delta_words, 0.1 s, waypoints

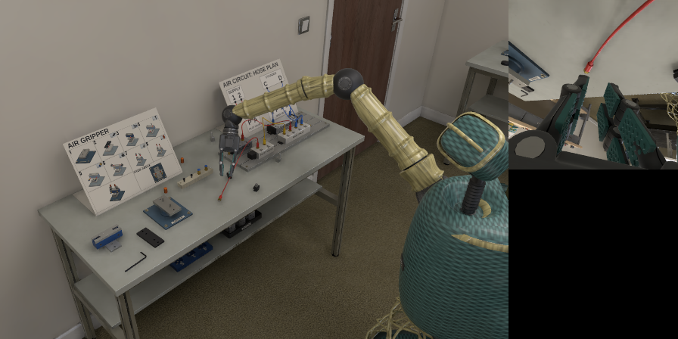R -109 1108 1573, -9 77 -64, 99 10 -3, 24. Base. Camera 2029, 0 57 82, 100 0 0

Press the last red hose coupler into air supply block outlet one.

R left 15 down 42 near 25 tipnear 12 cw 6 tipright 3
